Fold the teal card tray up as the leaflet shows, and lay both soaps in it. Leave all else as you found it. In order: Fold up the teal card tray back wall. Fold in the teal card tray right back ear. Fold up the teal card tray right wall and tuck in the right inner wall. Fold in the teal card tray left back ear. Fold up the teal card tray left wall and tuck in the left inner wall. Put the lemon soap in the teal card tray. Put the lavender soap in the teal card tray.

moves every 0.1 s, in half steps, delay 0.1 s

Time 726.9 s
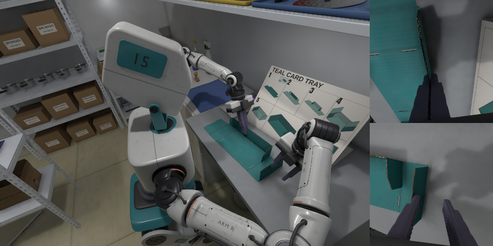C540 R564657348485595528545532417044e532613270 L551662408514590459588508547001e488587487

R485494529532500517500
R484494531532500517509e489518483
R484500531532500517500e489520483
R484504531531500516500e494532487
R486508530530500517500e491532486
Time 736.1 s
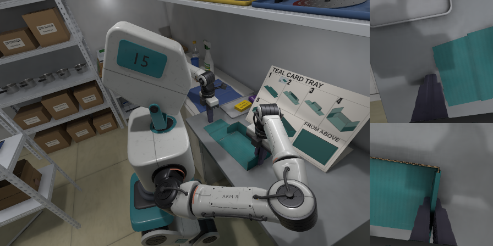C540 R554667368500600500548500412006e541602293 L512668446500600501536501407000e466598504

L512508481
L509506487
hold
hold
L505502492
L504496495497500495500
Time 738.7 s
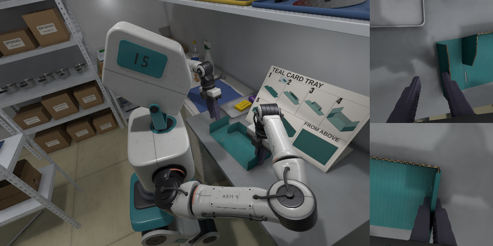C540 R554667367500600500548500412006e541602293 L518657433514596475545471416044e458603507

L515492471468500483500
L518494469468500483509
L518500469468500483500
L518504469468500483500
L515508471470500483500
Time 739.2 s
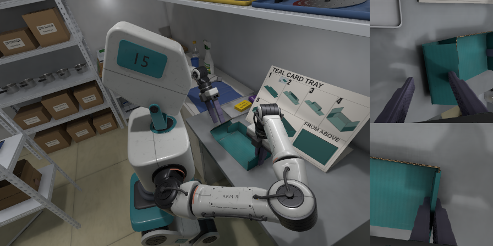C540 R554667367500600500548500412006e541602293 L523656425529580447538440430065e448615511

L516506473474500486494
L513500475479500490500
L512494478487500494487
L514492477504500502500
L514490474521500510496e572438490
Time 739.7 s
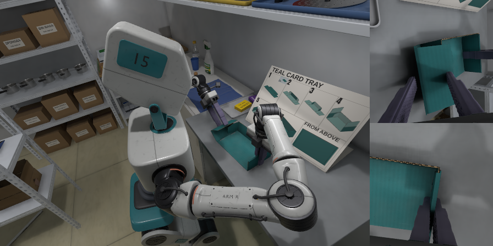C540 R554667367500600500548500412006e541602293 L526656418536566434531425442052e447617511

L514492474530500517500e589416477
L514494477532500517495e591412464
L512498478532500517500
L512502478531498516500
L509506485531500516500
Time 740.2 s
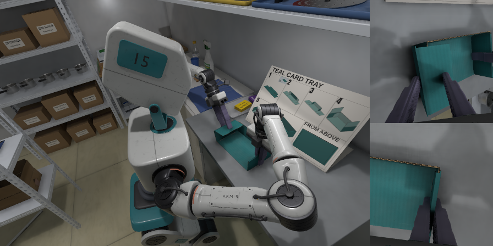C540 R554667368500600500548500412006e541602293 L530654412524586456541450424043e471595500

L507510489532500517495
L504518495532500517500
L502524499531500516496e554460435
L499528503530500517500e548466434
L499530503530500517495
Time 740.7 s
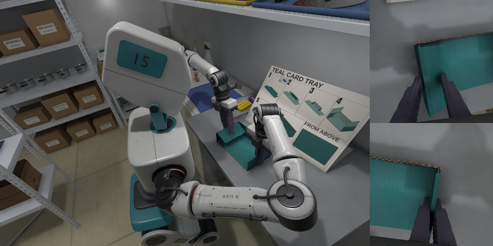C540 R554667368500600500548500412006e541602293 L531658410509598485547482413035e488582482

L500526504522500512500
L499522503514500508500
L499514503
L501506502503500501500
hold
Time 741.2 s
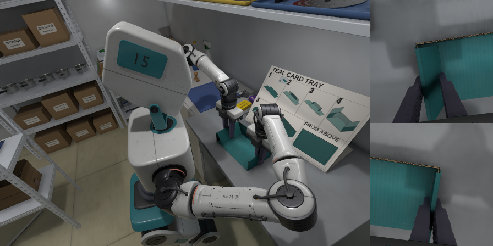C540 R554667367500600500548500412006e541603293 L531663410500600500547500412030e494580474

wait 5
L501502502
hold
hold
hold
L499502506500500500492
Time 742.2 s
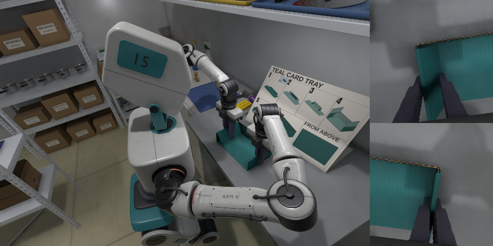C540 R554667368500600500548500412006e541602293 L531663411501600500547500412030e494580475

L496504509500500500484
L495504510
L496502509500500500478
L496502509
L496502509501500502492
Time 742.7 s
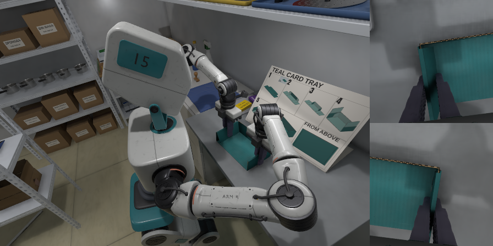C540 R554667368500600500548500412006e541603293 L530664413501600499547499412013e492581477

L497504507504500502494
L498506504504500502495
L498512501
L499518503
L498526504
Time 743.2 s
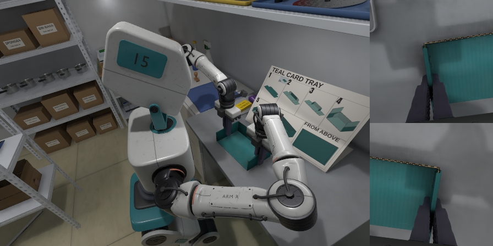C540 R554667368500600500548500412006e541602294 L529664413501600500547500412006e492581477

L497532507
L495534508
L494538509
L495536508
L495532508499498503500
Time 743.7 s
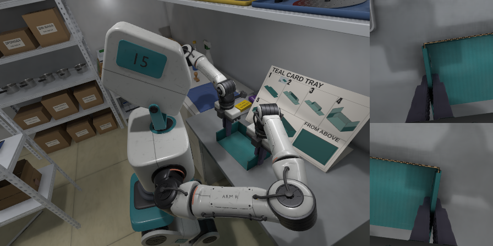C540 R554667368500600500548500412006e541602294 L529665413502600500547500412006e493582478

L498522504
L498512501
L499510498499500503500
hold
hold
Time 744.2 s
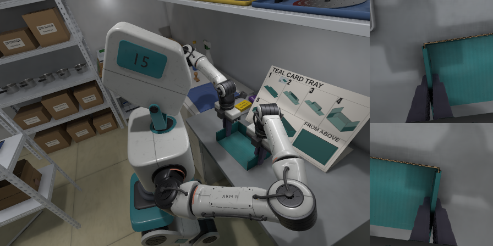C540 R554667368500600500548500412006e541603294 L529666414501600500547500412006e493582477

R500502500500500500520 L500506500500500500520e497494499
R500498500 L501500502
R500492500 L501492502
R500478500 L501480502
R500446500 L500446500
